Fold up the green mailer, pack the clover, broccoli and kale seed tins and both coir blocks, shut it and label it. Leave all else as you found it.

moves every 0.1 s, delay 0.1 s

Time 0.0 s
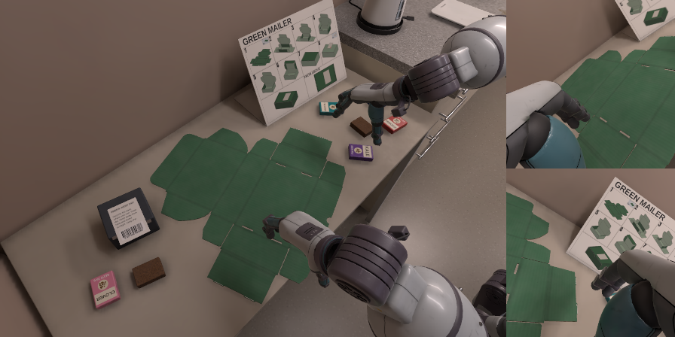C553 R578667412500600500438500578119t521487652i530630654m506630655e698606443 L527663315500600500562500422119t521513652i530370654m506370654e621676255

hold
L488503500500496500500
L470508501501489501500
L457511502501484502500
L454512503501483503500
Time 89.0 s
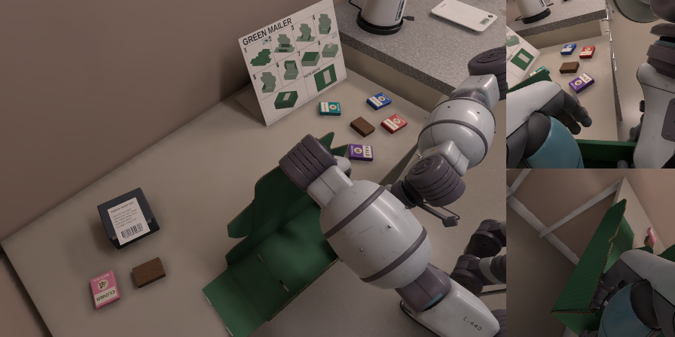C553 R569696350490590543416516448019t521539651i529578653m506579653e667638429 L555675356517597480457490410098t522501653i530382654m506383654e604642265

R495502500 L499501499
hold
hold
Ri500501500
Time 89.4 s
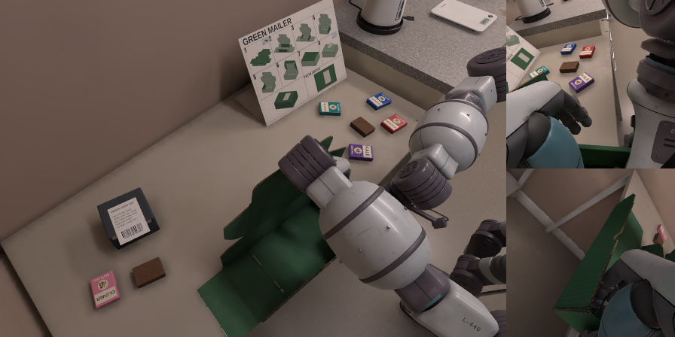C553 R566697350494589546418522447019t521539651i529578653m506579653e664636426 L555675355518596480457490410098t522501653i530382654m506383654e604642265

Rt500498501i500502501m500501501
Rt500496501i500503501m500502501
Rt500498501i500500501m500500501
R501499501t500502501i500497501m500496501
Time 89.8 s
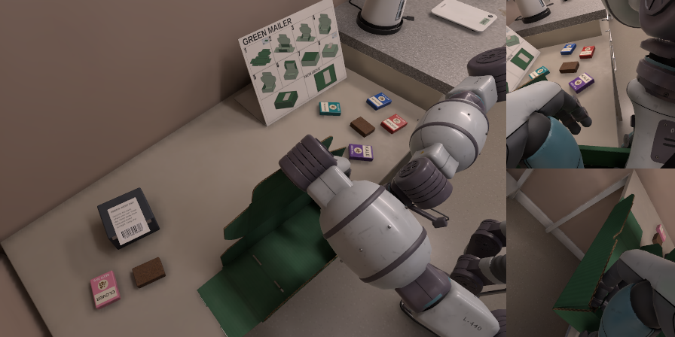C553 R566697350494589546418521447022t521537652i529580654m506580654e664636426 L555675355518596480457490410098t522501653i530382654m506383654e604642265

R503498502i500496500
R503498502t500503501i500495500m500495500
R502498501t500504500i500494500m500494500
R502498501t500505500m500495500
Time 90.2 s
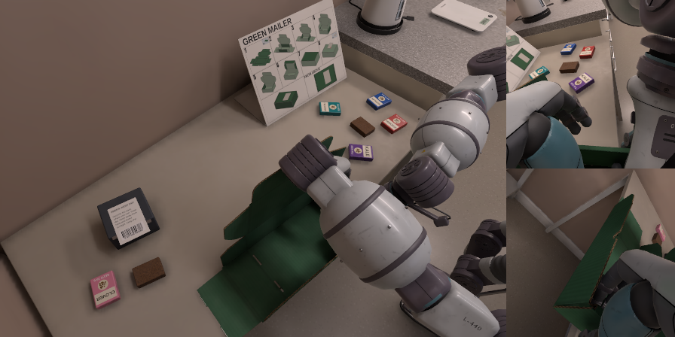C553 R567696351494589545418521447017t521539653i529576655m506576655e664636427 L555675355518596480457490410098t522501653i530382654m506383654e604642265

R503498502t500505500i500494500m500495500
R503498502t500505500m500494500
R503498502t501509497i500492497m500496498
R503498502t503522492i500486494m500493496
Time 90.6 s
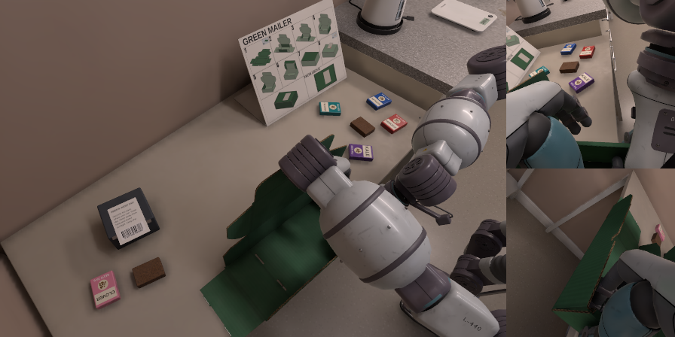C553 R568696351494589545418521447009t521542654i529571656m506571655e665636428 L555675355518596480457490410098t522501653i530382654m506383654e604642265

R502499502t504532486i500479491m501490494
Ri499481491
Rt503530487i498480491m501489495
hold
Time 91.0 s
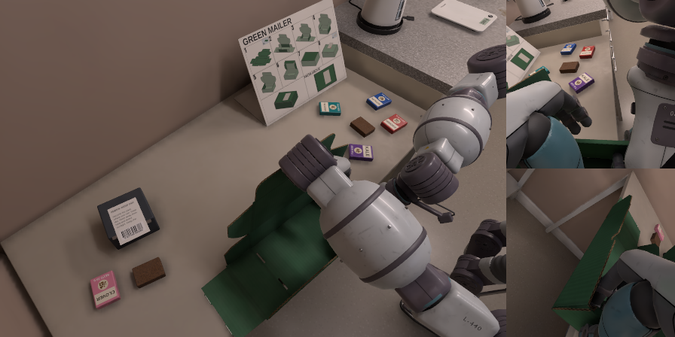C553 R569695352494589545418521447004t522545653i531569654m506570654e665636429 L555675355518596480457490410098t522501653i530382654m506383654e604642265

hold
hold
hold
hold
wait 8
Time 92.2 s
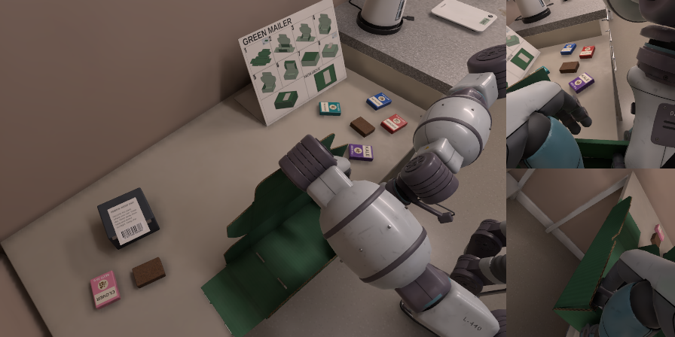C553 R569695352494589545418521447004t521545652i527569654m506570654e665636429 L555675355518596480457490410098t522501653i530382654m506383654e604642265

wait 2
L494504508501498499500
L489507514502496499500
L491506512502497499500
hold
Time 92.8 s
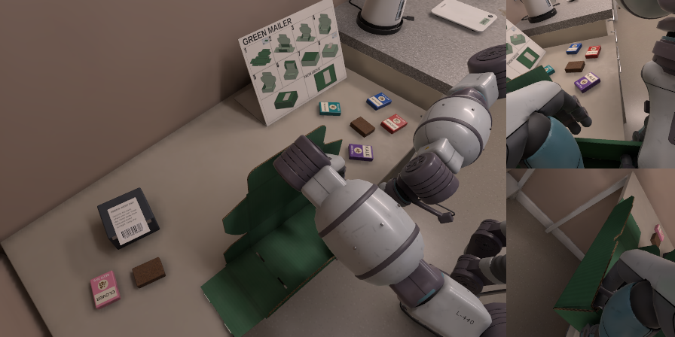C553 R569695352494589545418521447004t520545652i527569654m506570654e665636429 L553677359519597483460492409098t522501653i530382654m506383654e603643268

hold
hold
L500500500
hold
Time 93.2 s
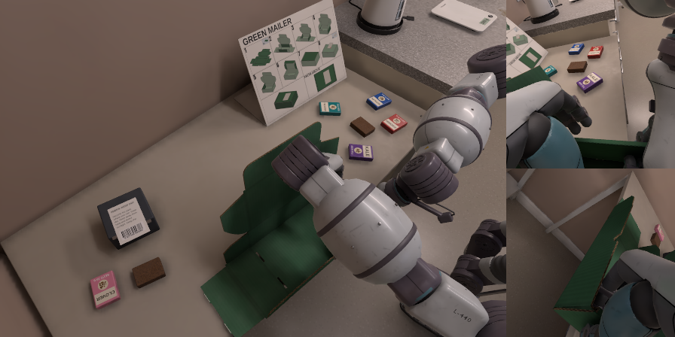C553 R569695352494589545418521447004t520545652i527569654m506570654e666636430 L552677359519597483460492409098t522501653i530382654m506383654e603643269

R500500500
hold
Rt504528489i502482493m500491496 L500501500
R500501500t504523491i502485494m500492496 L501506501
